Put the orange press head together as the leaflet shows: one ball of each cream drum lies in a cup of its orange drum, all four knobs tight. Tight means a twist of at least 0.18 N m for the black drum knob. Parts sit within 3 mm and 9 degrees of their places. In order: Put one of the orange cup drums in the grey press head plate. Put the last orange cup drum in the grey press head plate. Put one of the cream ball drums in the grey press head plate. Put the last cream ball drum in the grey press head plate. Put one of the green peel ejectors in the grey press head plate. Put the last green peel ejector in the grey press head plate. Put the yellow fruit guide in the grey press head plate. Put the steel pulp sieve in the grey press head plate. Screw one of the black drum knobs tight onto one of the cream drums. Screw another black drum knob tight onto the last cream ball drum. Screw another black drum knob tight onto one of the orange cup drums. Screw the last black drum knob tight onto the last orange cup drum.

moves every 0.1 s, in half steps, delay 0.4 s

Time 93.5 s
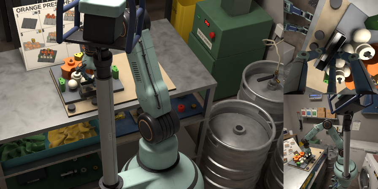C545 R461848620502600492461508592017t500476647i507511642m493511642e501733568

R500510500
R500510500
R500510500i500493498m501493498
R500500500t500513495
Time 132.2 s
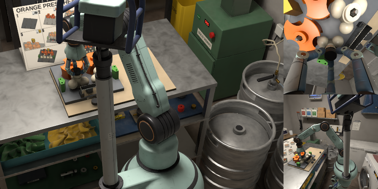C545 R443840629500600500525500403030t500476646i520511647m481512646e493737571

R501500498500608500500
R501500498500610500500
R501498498500608500500i488492494
R501498498500610500500
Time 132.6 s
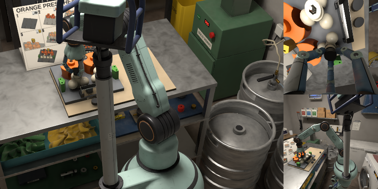C545 R442840629500600500446500416030t500476647i519511646m480511646e493737571

R501498498499610502500
R501498498499608502500
R501498496500608500500
R501498496500610500500
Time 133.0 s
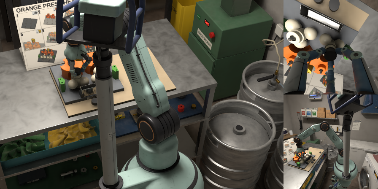C545 R442840629500600500401501484030t500476647i519511646m480511646e493737571

R499498497500610500500
R499498497500610500500
R499498497499610502500
R499498497499608502500
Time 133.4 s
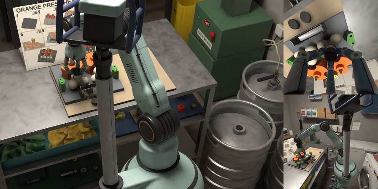C545 R443840629500600500421500562030t500477647i519512646m480512647e493737571

R499498497500610500500
R499498497500610500500
R499498497500608500500
R499498497500608500500
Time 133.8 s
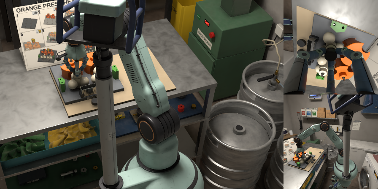C545 R443840629500600500493500600030t500477646i519512646m480512647e493738571

R499498497500610500500
R499498497502610501500
R500498500502608501500
R500498500500608500500
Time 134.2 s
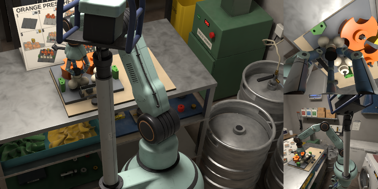C545 R443840629500600500569500572030t500478646i520512647m481512646e493738571

R500498500500610500500
R500498500500602500500
R500498500500562500500
hold
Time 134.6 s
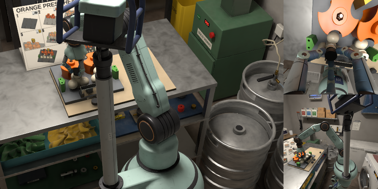C545 R443840629500600500600500498030t500477647i520512647m481512646e493737571

R500498500500504500500t500508497i488493495m509492495
Rt500506497i490494496m507493496
hold
hold
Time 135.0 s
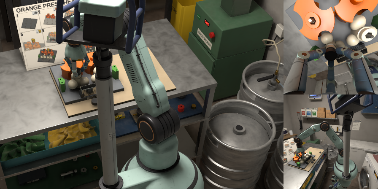C545 R443840629500600500582500442030t500477647i520511647m481512646e493737571

R500498500
hold
R500496500
hold
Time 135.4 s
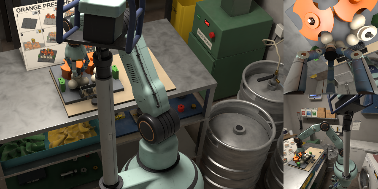C545 R443840629500600500581500442030t500476646i520511647m481511646e493737571

hold
Rt500506498i493496497m506495497
R500496500500498500500t500502499i497499499m502498499
Rt500499500i501501500m499501500
R499498497500490500500t500497500i503501500m497502500
R499500497500454500500t500495500i504502500m496502500
R500500500500416500500t500494500i505503499m495503500
R500500500500400500500t500497500
R500502500500398500500i502501500
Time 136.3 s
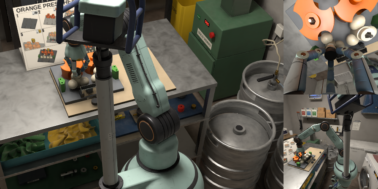C545 R443840629500600500582500443033t500475647i521513647m479512647e493737571

R501502498500396500500
R503500499500398500500
R500498500500396500500
R499500502500398500500i499500500
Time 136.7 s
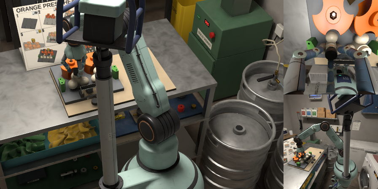C545 R442840629500600500600500502044t500469647i526515646m475515647e493737571

R500502500500396500500
R500500500500398500500
R500500500500396500500
R500500500500396500500
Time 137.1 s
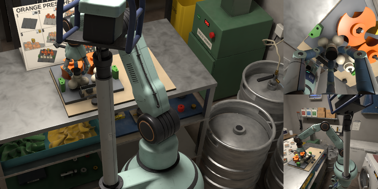C545 R443840629500600500569500573045t500470647i527515647m474515647e493737571

R500500500500396500500
R500500500500398500500
R500500500500398500500
R500500500501400498500
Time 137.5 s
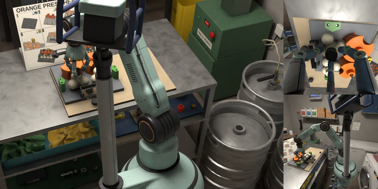C545 R443840629500600500497500600044t500470647i526515647m474515647e493737571

R499500502501396498500
R499500502500402500500
R500500500500438500500
hold
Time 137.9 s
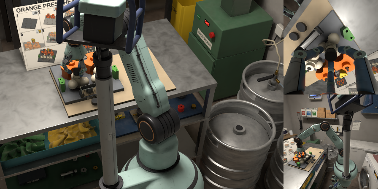C545 R443840629500600500427500569044t500470647i526515647m474515647e493737571

hold
hold
hold
hold
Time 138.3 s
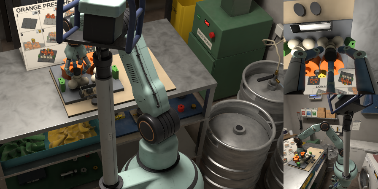C545 R443840629500600500402500519044t500470647i526515647m474515647e493737571

R500502500
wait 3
Rt500505500i496497500m504497500
hold
Rt500505500i495497500m504497500
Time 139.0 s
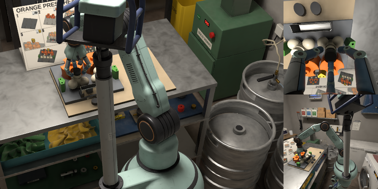C545 R443840629500600500402500519044t500470647i526515647m474515647e493737571

Rt500505500i495497500m505498500
Rt500505500i495497500m501500500
Rt500500499i495497500
R500500500500520500500t500504498i495497497m506496497
R500502500500558500500t500509496i489494494m513492494
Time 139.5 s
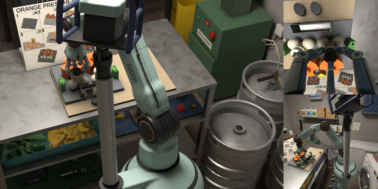C545 R443840629500600500402500519034t500475647i521512647m478513647e493737571

R500502500500584500500t500511496i487493493m515491493
R500500500500590500500t500511496i486493494m514491494
R500498500500592500500t500512496i485492493m516489493
R500498500500590500500t500513494i483491491m517488491
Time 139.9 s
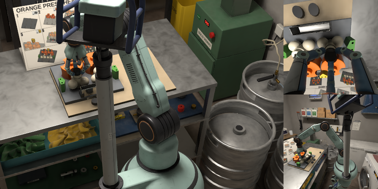C545 R443840629500600500405500531031t500476646i519511647m478513647e493737571

R500498500499592502500i482491490m518488490
R500500500499592502500t500513494
R500498500500590500500
R501498498500590500500
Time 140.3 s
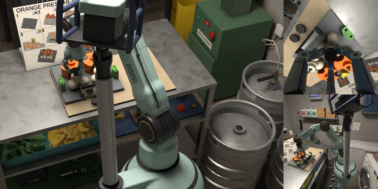C545 R442840629501600500446500584030t500478646i519511646m480513647e493738571

R501498498500582500500m517487491
R503498499500564500500
R503498499500552500500
R501498498500548500500
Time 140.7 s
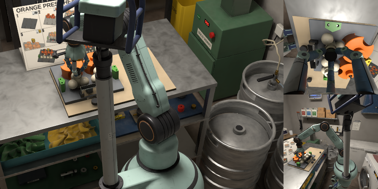C545 R442840629500600500512500599029t500478646i519511646m480513646e493738571

R501498498500548500500i481492491
R503498497500548500500
R501498496500548500500
R501498498500548500500i480493490m515486491
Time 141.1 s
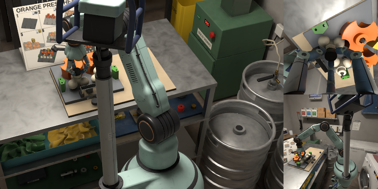C545 R442840629500600500557500582029t500478646i520510646m480513646e493738571

R501498498500546500500
R501498496500546500500i479495490m514484491
R501498496500540500500
R501498498500528500500
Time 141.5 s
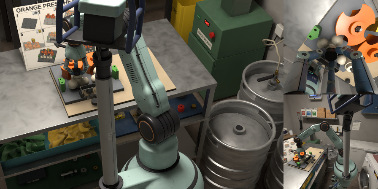C545 R442840629500600500583500556029t500478646i521510647m481514646e493738571

R501498498500520500500i477496490m512483492
R501500498500494500500
Ri476498490m511480491
hold
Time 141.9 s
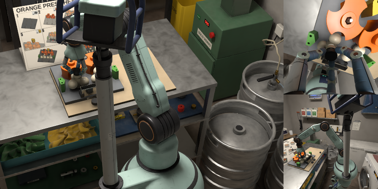C545 R442840629500600500596500529030t500478646i521509647m482514646e493737571

hold
hold
Rt500508497i485498494m508488495
Rt500501499i497500499m501498499
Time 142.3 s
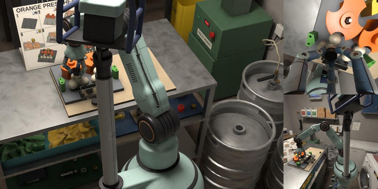C545 R442840630500600500596500529030t500477646i521509647m481514646e493737571

Rt500498500i501501500m499501500
Rt500496500i503502500m497501500
Rt500494500i505505500m494502500
Ri504506499m493501500
Rm495500500
Ri501502500
R500496500
R499486502
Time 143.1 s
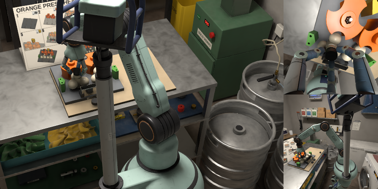C545 R442840629500600500596500529040t500472646i525512647m477516646e493737571

R502474501500498500500i499500500
R504460499500494500500
R515456499500482500500
R538472499500460500500
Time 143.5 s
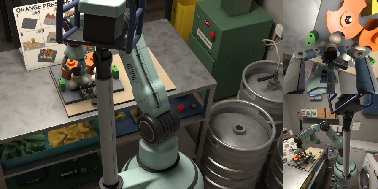C545 R443840629500600500596500529045t500470646i527515646m474516646e493737571

R561488500500438500500
R576496499500420500500
R582500499501410498500
R584500501501406498500
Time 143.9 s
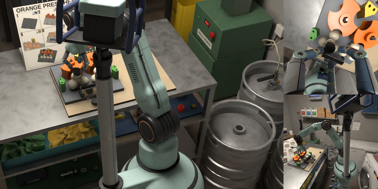C545 R445832629500600500592500539045t500470646i527515646m474516646e496735568

R585498502498402499500
R584500501498406499500
R586502500501404498500
R589500499501402498500
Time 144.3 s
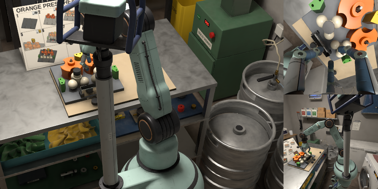C545 R462831629499600501551500586045t500470646i527515646m474516646e504730564

R589502499501406498500
R589510499501406498500
R586520500501404498500
R584530499501404498500
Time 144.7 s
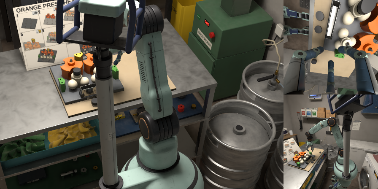C545 R481831629499600500481500598045t500470646i527515646m474516646e512726560

R585540498501404498500
R587546498499404497500
R582546499499412497500
R567546500501428498500
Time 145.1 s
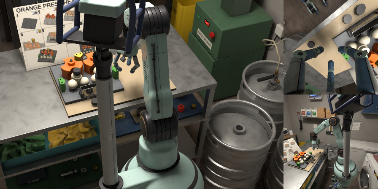C545 R500834629499600500421499561045t500470646i527515646m474516646e517724558

R548544501501448498500
R525540502501472498500
R508534501500488500500
R502520501
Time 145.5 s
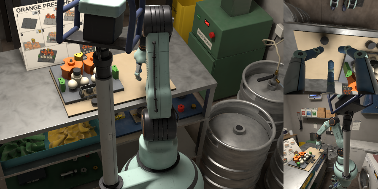C545 R519844628499600499400499497045t500470646i527515646m474516646e521725561

R502510501
hold
hold
hold
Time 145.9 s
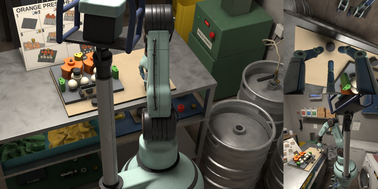C545 R524852628499600499402499478045t500470646i527515646m474516646e523728567

R500504500
R501510498
R501520498
R499530497
R499536497
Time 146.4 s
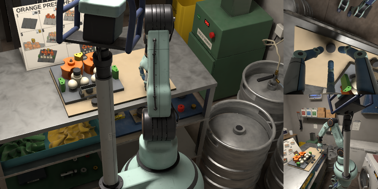C545 R524853629500600499402500478045t500470646i527515646m474516646e523728568

R501534498
R501524498
R501512498
hold
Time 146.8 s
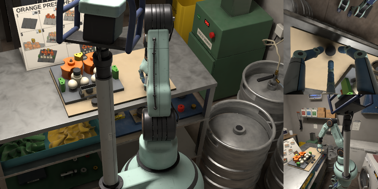C545 R524858628500600499402500478045t500470646i527515646m474516646e522730570

hold
hold
Rt500504500i496498500m504497500
hold
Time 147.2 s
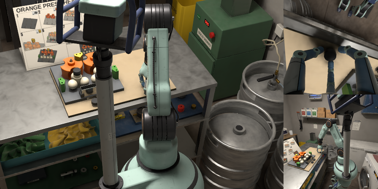C545 R524862628500600499402500478045t500470646i527515646m474516646e522732574

Ri496498500
Rt500504500i496497500m504498500
Ri496497500m504498500
Rt500504500i496498500m504498500
Rt500499500i499500500m501499500
Rt500503499i495497498m505497498
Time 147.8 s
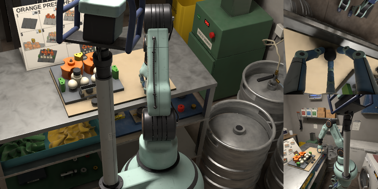C545 R524862628500600499402500478037t500474646i523514646m477513647e522732574

R500498500t500507497i491494495m510494495
R499492502t500510496i488493494m513492494
R495472503501496498500
R485448501501490498500t500508497i491496496m510494495
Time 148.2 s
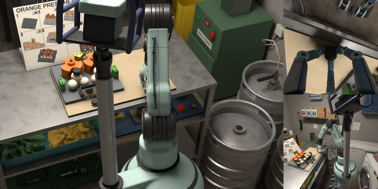C545 R524862628500600499402500478033t500476647i521512647m478513647e522732574

R465430506500474500500t500506498i493497497m508496497
R439418512499456502500
R421414517500442500500t500507497i491495496m509495496
R412418518500430500500t500508497i490495496m510493495
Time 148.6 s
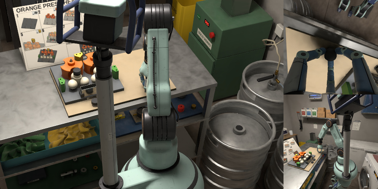C545 R523860628500600500403500477030t500477646i520511646m480512646e522731572

R408436519499426502500t500509497i488494495m511492495
R407460521497426501500
R407480521497424501500i489494495m511493495
R407492521499426502500
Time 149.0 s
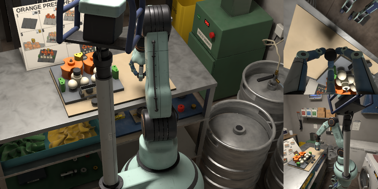C545 R512842630501600500414501449030t500477646i520511646m480512646e519726562

R406498518501428503500
R409502517499430502500
R424506516499442502500
R448510513501460503500
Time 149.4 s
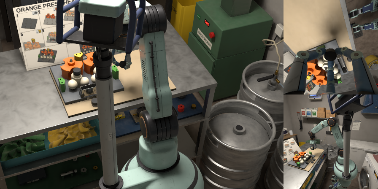C545 R491832635501600499455500411030t500477646i519511646m480511646e514727563

R468510507501476503500
R487508502500490500500
R496504501
R499502502
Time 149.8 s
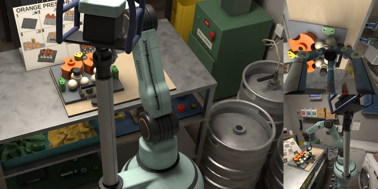C545 R472832638501600499505499400030t500477646i519511646m480511646e507732569

R502502501501500503500
hold
R500500500
hold
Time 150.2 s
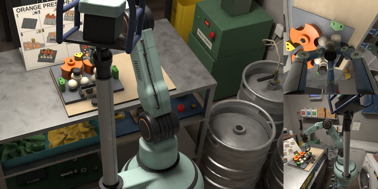C545 R467834639501600499517499401030t500477646i519511646m480511646e504733571

hold
hold
R502504501
R503508503
R501508503
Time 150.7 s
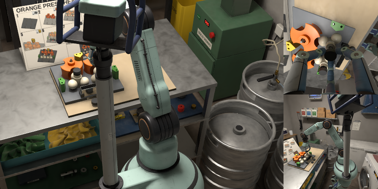C545 R467834640500600500517500401030t500477646i519511646m480511646e504733571

R500508500
R499510497
R498510499
R500510500
R500508500
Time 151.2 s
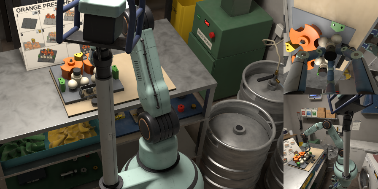C545 R468836640500600500517500401030t500477646i519511646m480511646e504734571

R501508498t500509496i490494496
R501510498
R500510500
hold
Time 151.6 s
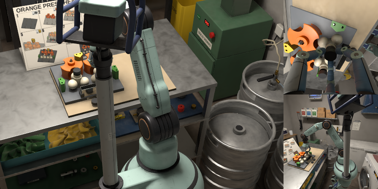C545 R468838640500600500517500401030t500477646i519511646m480511646e504734572

R500500500
hold
hold
hold
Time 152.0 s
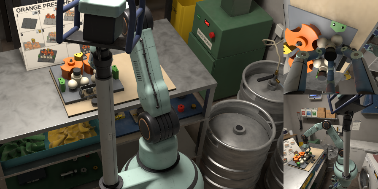C545 R468840640500600500517500401030t500477646i520511646m480512646e504734573

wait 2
R500500500500506500500
R500500500500542500500
R500502500500582500500
R500502500500604500500
R500502500500606500500
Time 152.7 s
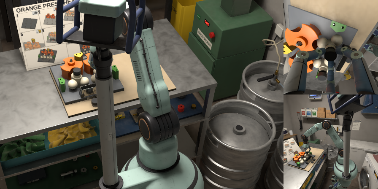C545 R468839640500600500516500401030t500477646i520511646m480512646e504734573

R500502500500608500500
R502502501500608500500
R502502501498606499500
R502502501498606499500
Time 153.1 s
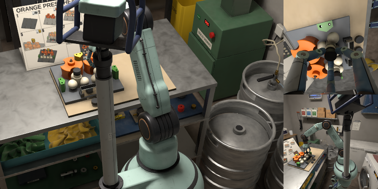C545 R468839640500600500456500410030t500477646i520510646m480512646e504734573

R502502501500608500500m510491495
R502502501500608500500
R502502501500606500500
R502502501500610500500
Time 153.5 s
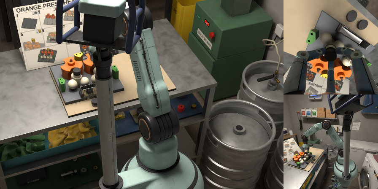C545 R468840640500600500404500471030t500477645i520511646m480512646e504735573

R502500501500608500500
R502502501500606500500
R502502501500608500500
R502502501500610500500
